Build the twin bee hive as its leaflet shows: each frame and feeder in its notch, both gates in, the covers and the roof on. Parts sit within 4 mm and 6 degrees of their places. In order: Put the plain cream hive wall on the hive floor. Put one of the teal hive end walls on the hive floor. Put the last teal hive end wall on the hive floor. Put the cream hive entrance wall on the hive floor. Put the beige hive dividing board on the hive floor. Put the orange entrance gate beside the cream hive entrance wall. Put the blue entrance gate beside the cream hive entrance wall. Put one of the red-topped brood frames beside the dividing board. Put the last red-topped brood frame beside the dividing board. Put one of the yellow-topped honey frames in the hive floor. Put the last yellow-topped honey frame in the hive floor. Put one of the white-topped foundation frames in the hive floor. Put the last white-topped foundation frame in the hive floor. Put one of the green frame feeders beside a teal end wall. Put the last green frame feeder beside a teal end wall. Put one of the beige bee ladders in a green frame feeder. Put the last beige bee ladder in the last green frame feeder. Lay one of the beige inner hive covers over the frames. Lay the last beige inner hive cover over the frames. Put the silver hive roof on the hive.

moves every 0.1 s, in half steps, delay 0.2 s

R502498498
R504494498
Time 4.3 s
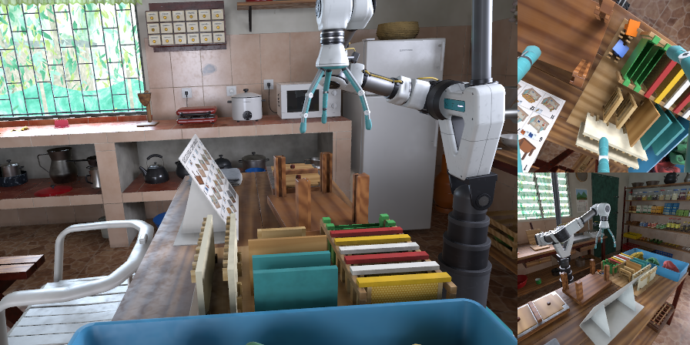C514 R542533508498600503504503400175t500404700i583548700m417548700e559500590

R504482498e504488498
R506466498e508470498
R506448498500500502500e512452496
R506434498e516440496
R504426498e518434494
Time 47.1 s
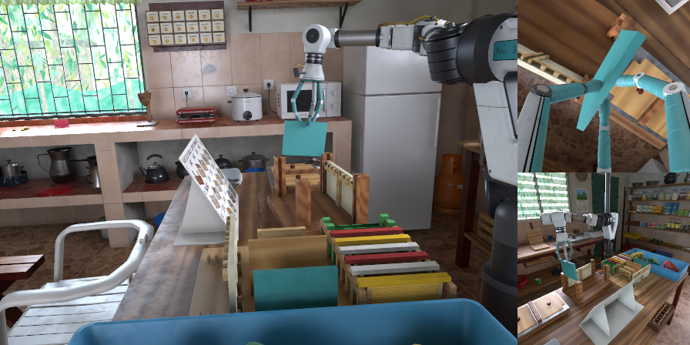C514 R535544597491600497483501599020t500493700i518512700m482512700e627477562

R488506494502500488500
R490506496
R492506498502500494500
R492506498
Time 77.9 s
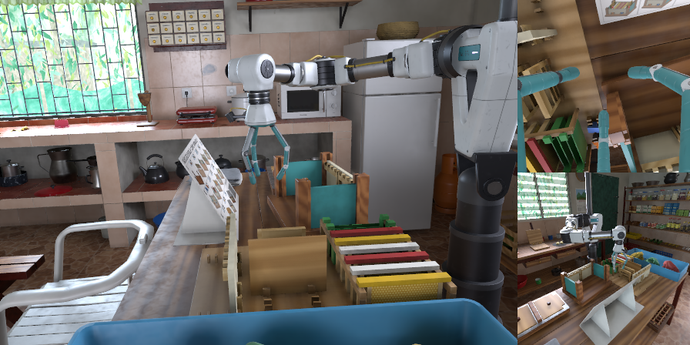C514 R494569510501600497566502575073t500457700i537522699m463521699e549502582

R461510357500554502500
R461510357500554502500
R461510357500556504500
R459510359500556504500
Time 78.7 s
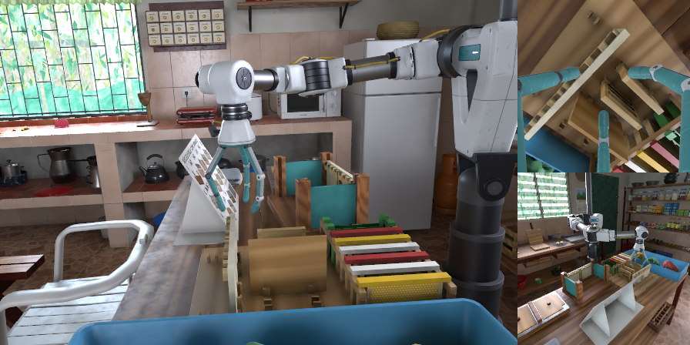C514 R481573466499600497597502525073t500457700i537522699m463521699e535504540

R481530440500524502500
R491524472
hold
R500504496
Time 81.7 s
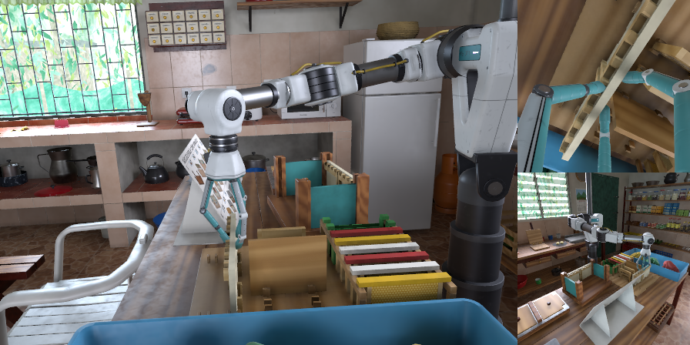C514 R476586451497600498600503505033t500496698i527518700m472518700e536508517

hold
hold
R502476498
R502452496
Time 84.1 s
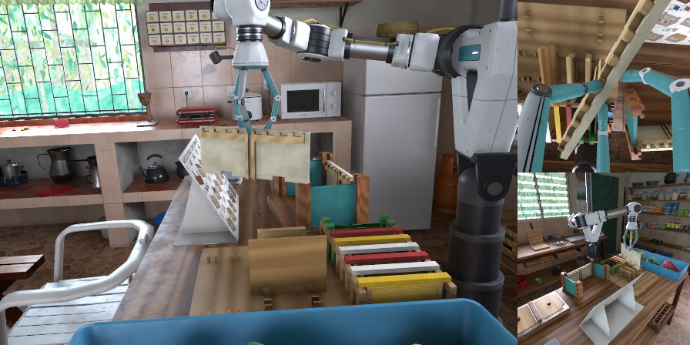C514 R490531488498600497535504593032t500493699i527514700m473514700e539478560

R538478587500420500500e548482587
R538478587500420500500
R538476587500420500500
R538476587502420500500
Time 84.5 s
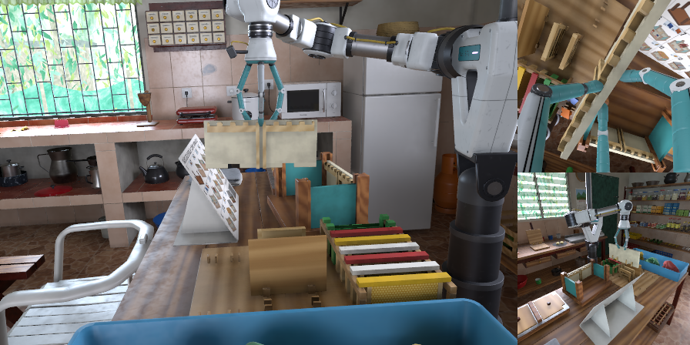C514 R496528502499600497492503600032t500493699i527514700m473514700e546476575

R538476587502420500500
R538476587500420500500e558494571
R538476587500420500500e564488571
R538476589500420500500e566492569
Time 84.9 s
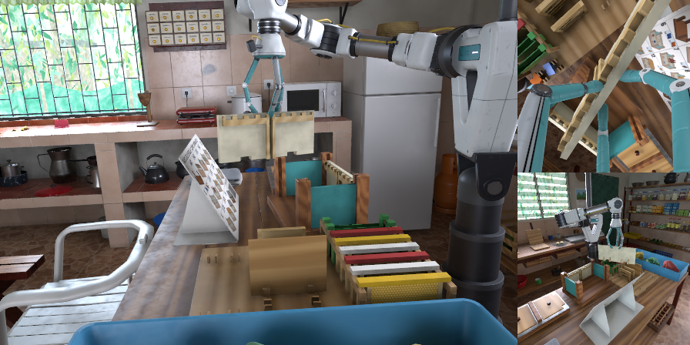C514 R501525516499600497451503587032t500493699i527514700m473514700e554476587

R538478589500420500500e563504563
R536480587500420500500e561512559
R536486587500420500500e561514555
R538492585500420500500e563514553
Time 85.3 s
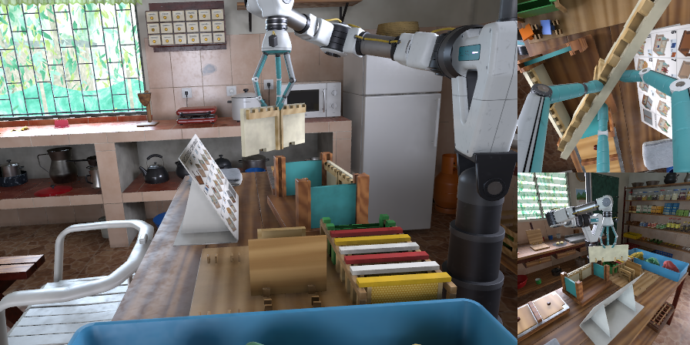C514 R507521530501600496419503558032t500493699i527514700m473514700e564475598

R540506585500420500500
R538524583500422500500
R532554573500434500500
R525576557500448498500
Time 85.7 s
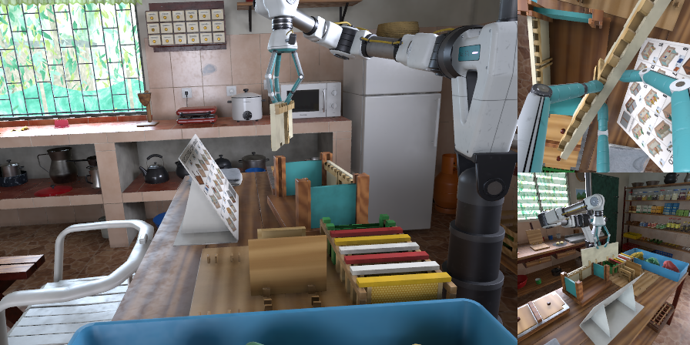C514 R513520544502600496402502519032t500493699i527514700m473514700e573477607

R515578534500466498500
R508566516
R504542504502492500500
hold
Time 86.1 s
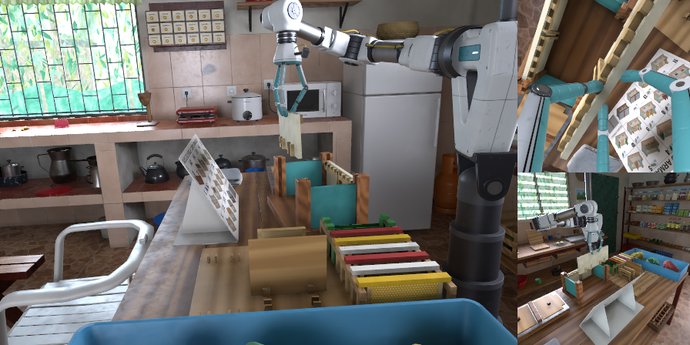C514 R517531554503600497401503487032t500493699i527514700m473514700e582483613

hold
hold
hold
R500506496498500504500
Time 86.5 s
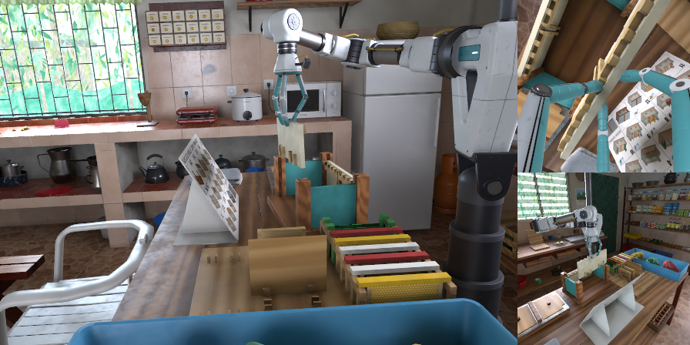C514 R517536555504600498401503483032t500493699i527514700m473514700e583485614

R500516494496502506500
hold
R502508496
hold
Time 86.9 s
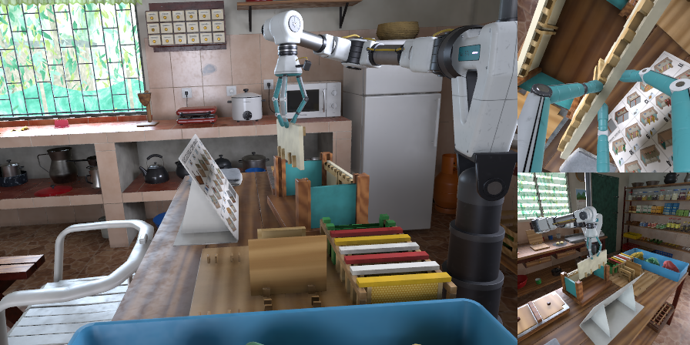C514 R517538555502600496401501484032t500493699i527514700m473514700e584486614

hold
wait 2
R502498498
R500500498
R500504498502498502500
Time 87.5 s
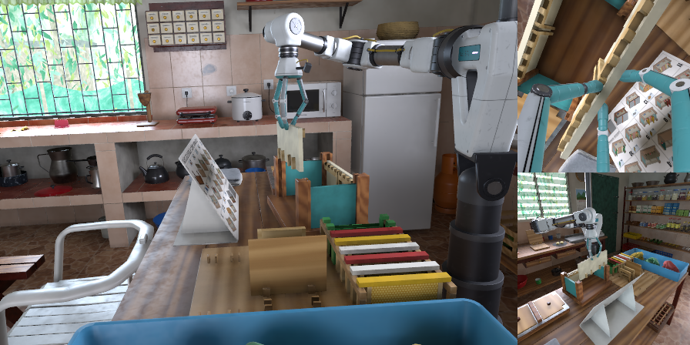C514 R517539555501600496401500484032t500493699i527514700m473514700e584487615

R500506496
R502508496
R502510496500500500500
R502510496
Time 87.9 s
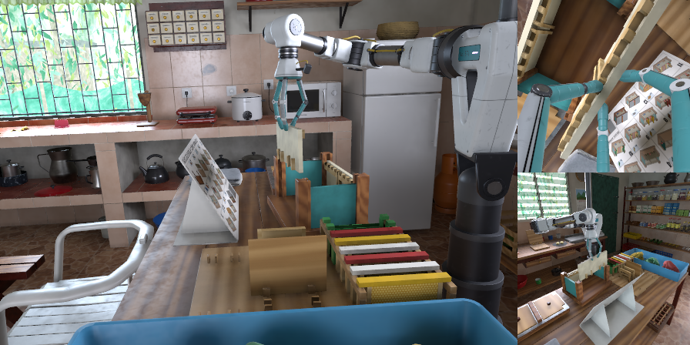C514 R517540555501600496401500484032t500493699i527514700m474514700e584487615

R502510498
R500508500
R500504504
R500500506
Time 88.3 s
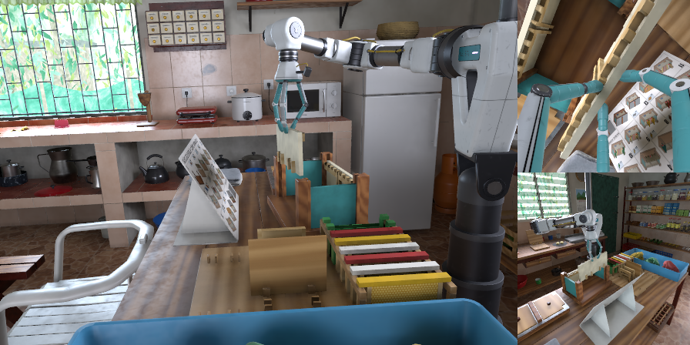C514 R516542555501600496401500484032t500493699i527514700m474514700e585488615

R500496506
R502500500502500502500
R502504494506500502500
R502508490508500502500
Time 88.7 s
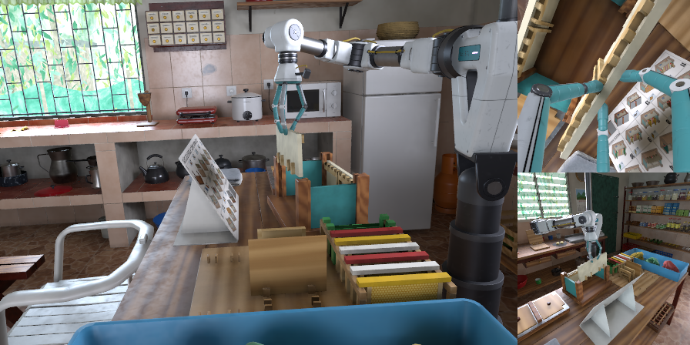C514 R516543556501600496401500484032t500493699i527514700m474514700e585488615

R502510488508500502500
R502510490
R504510490504500500500
R504510492
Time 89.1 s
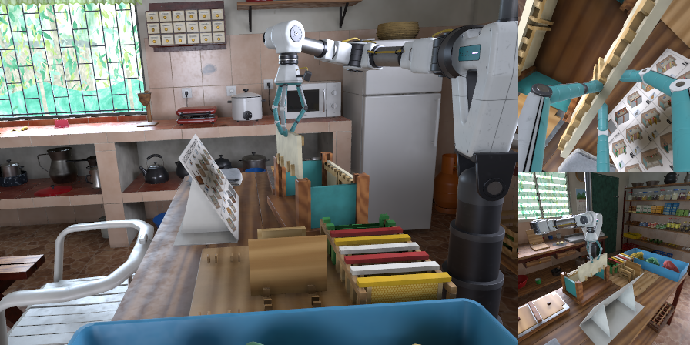C514 R516545555500600499401500484031t500493699i527514700m474514700e584488615

R502508492502500500500
R502506492
R502504492502500502500
hold
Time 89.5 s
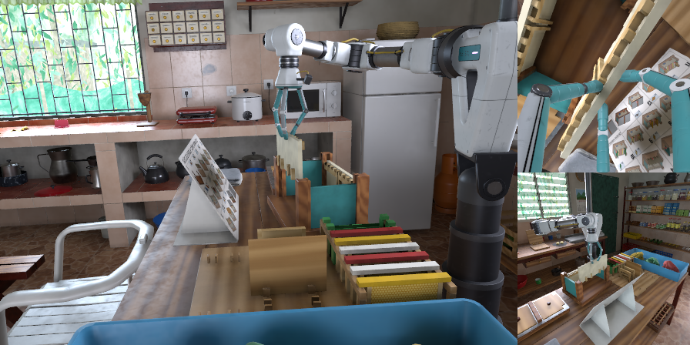C514 R516547555500600501401500484031t500493699i527514700m474514700e583489614

R502500494
hold
hold
hold
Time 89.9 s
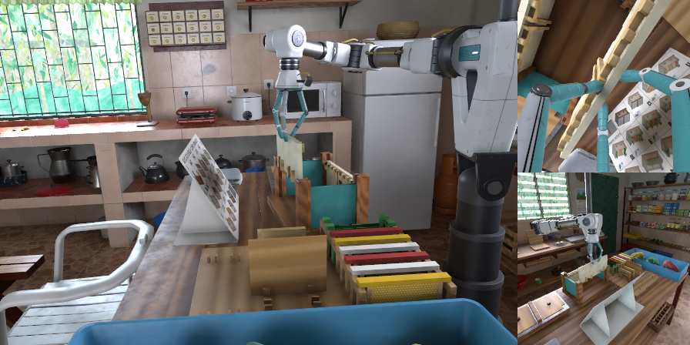C514 R516548554499600502401499484031t500493699i527514700m474514700e583489614

R502516498
R502536498
R502558498e508516504
R500568496
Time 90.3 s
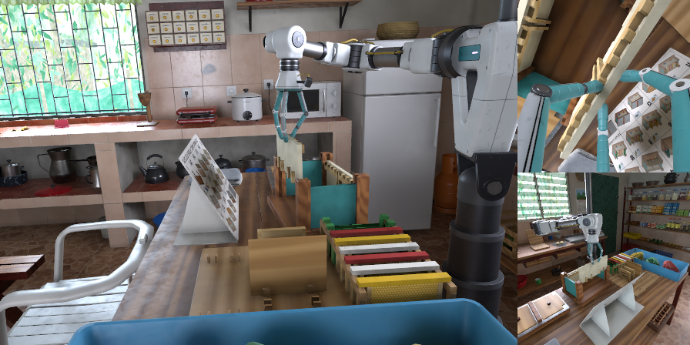C514 R516549554499600502401499484031t500493699i527514700m474514700e583489614

R500574496
R498580496
R500582496i501505499m499504499
R502578494i501507498m498507498
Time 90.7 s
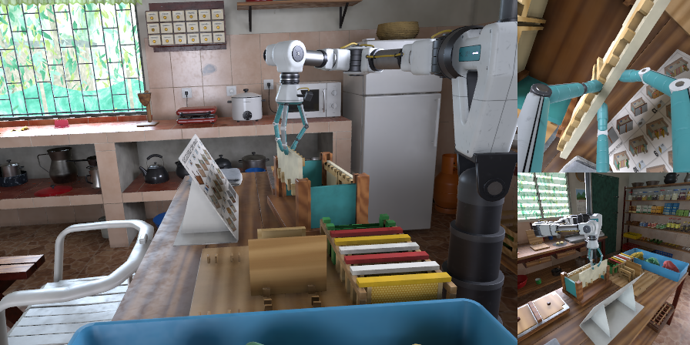C514 R516560554499600502401500484031t500493699i527513700m474513700e583492614

R502574494i502508498m497508498
R498570496500500500500i501501500m499502500
R496560496i500497501m501497501
R500484496i499496501m501496501
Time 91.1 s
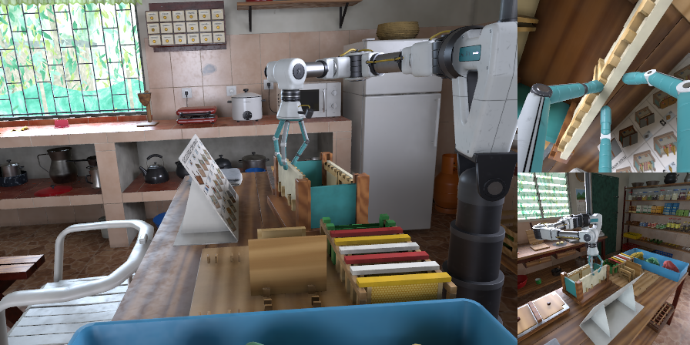C514 R517572554500600502401500484037t500494699i528520698m472520698e584497615

Ri499497501m501497501
hold
hold
hold
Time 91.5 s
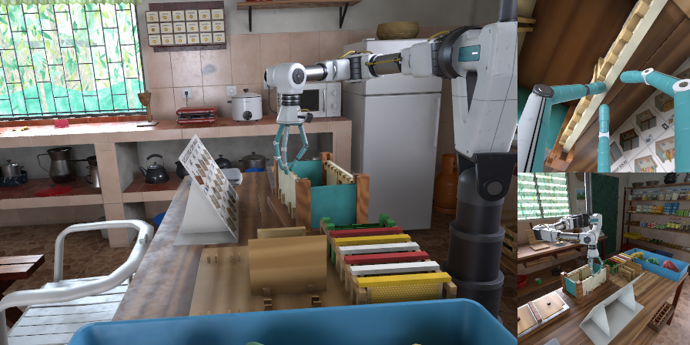C514 R517573554500600502401500484030t500501696i527516699m473516700e584498614

R502474498t500475504i492496500m508495500
R502452490500504500500t500469504i497498500m503498500
R499434460500518500500t500471502i504502500m496502500
R496434424500532500500t500484500i509505500m491505500
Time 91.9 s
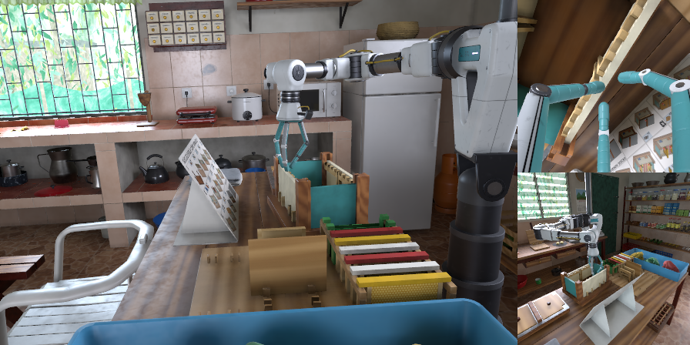C514 R516571554500600502401500484031t500487699i523513700m477513700e584497614

R492452388502546500500
R493478364502556498500e409492438
R491494354500560498500e404496428
R491502352500564500500
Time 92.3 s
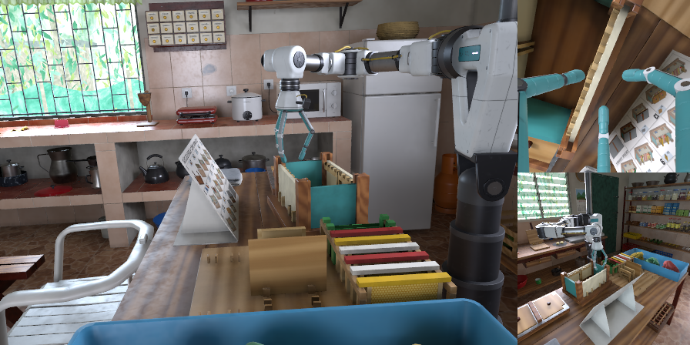C514 R516562543500600502400500501058t500464699i531518700m469518700e577495611

R491506352500564500500
R493506350500564500500
R491506348498564500500
R491506350498564500500
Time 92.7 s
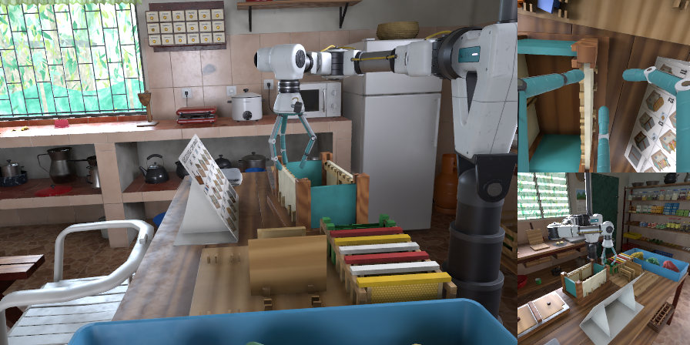C514 R514563520501600502406501534059t500464699i531518700m469518700e561494598

R493508350498566500500
R495510348498566500500
R495512346498564500500
R493510346498564500500
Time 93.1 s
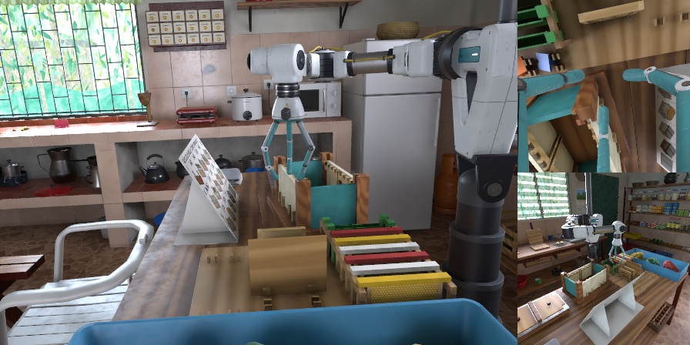C514 R512564497503600501424501565059t500464699i531518700m469518700e547496580

R493510346500564502500
R491510348500564502500
R489510348498564502500
R487512350498564502500
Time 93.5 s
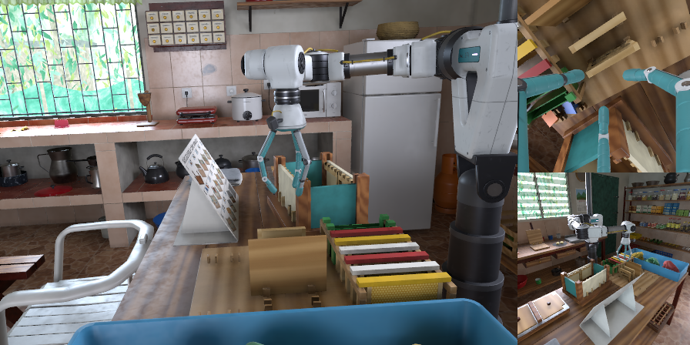C514 R511566473503600500451502587059t500464699i531518700m469518700e538497559

R487522362498560502500
R489534380498552502500
R492546416498536502500
R497548452498520502500
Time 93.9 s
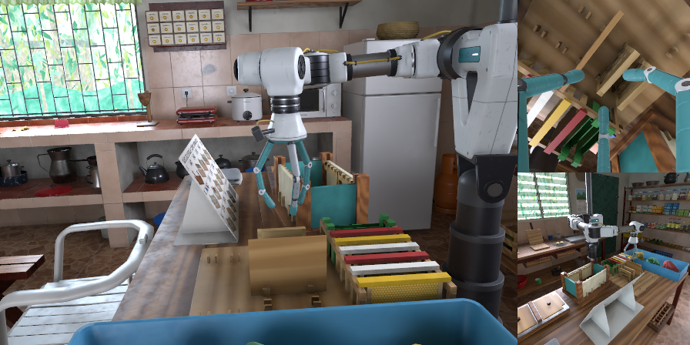C514 R509569450503600499483502598059t500464699i531518700m469518700e534499537

R498534478
hold
R502506496
hold
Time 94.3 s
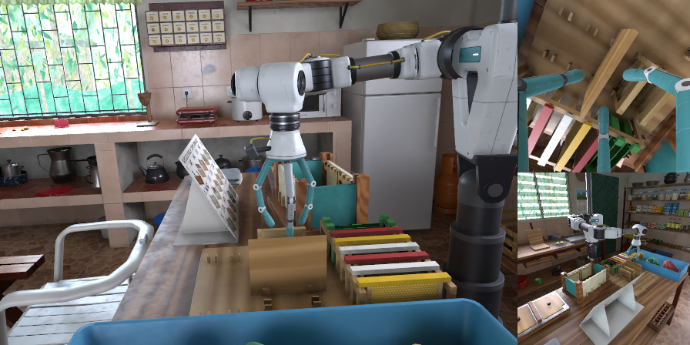C514 R508576442502600498495502600059t500464699i531518700m469518700e534502527

R504500498500500500500
R502498500
R502502500
R502516498
R504532498500502500500
